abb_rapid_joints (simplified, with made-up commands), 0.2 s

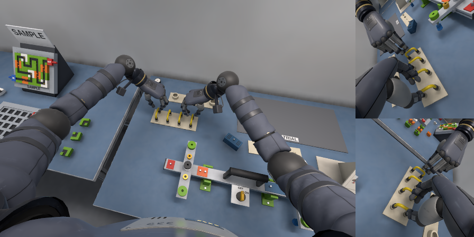R joints 37 10 -36 75 57 -78 -52, 544 -12 87, 0 0 -100, 12 99 0, 20, tips 15 30 124, 23 65 125, 6 64 125, -10 40 66, -21 39 60. L joints 50 28 -53 64 88 -77 -77, 566 146 87, 0 0 -100, 12 99 0, 20, tips 15 -29 124, 24 -64 125, 6 -65 125, -10 -41 66, -21 -39 59. Torso joints 812. Base. Head 6 57. Camera 120 7 690, 54 6 -84, 10 -99 0
T_ROB_R: MoveAbsJ [36.9,9.8,-35.9,75.0,56.9,-77.7,-52.1], v10, fine, tool0;
T_ROB_R: g_MoveTo 19.7;
T_ROB_R: Set_thumb [15.2,29.7,124.3];
T_ROB_R: Set_index [23.4,64.6,125.0];
T_ROB_R: Set_middle [6.4,64.2,125.5];
T_ROB_R: Set_ring [-9.8,40.1,66.0];
T_ROB_R: Set_little [-21.3,39.1,59.5];
T_ROB_L: MoveAbsJ [50.0,27.8,-52.5,63.7,88.2,-77.0,-77.1], v10, fine, tool0;
T_ROB_L: g_MoveTo 20.0;
T_ROB_L: Set_thumb [15.0,-29.2,124.2];
T_ROB_L: Set_index [23.7,-63.9,125.2];
T_ROB_L: Set_middle [6.2,-64.6,125.1];
T_ROB_L: Set_ring [-10.1,-40.5,65.7];
T_ROB_L: Set_little [-21.4,-39.4,59.3];
Set_torso [812.0];
Set_base [0.0,0.0,0.0];
Set_head [5.9,56.9];

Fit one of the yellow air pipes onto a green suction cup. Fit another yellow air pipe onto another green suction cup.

T_ROB_R: MoveAbsJ [36.8,9.9,-35.8,75.2,56.9,-77.5,-52.2], v10, fine, tool0;
T_ROB_R: g_MoveTo 19.9;
T_ROB_R: Set_thumb [15.4,29.5,124.0];
T_ROB_R: Set_index [23.4,64.7,125.0];
T_ROB_R: Set_middle [6.3,64.4,125.8];
T_ROB_R: Set_ring [-10.3,40.2,66.1];
T_ROB_R: Set_little [-21.2,39.5,59.5];
T_ROB_L: MoveAbsJ [49.9,27.9,-52.5,63.8,88.2,-77.0,-77.0], v10, fine, tool0;
T_ROB_L: g_MoveTo 20.1;
T_ROB_L: Set_thumb [15.2,-29.1,124.2];
T_ROB_L: Set_middle [6.2,-64.6,125.0];
T_ROB_L: Set_ring [-10.2,-40.6,65.9];
T_ROB_L: Set_little [-21.2,-39.5,59.3];
Set_head [5.8,56.9];
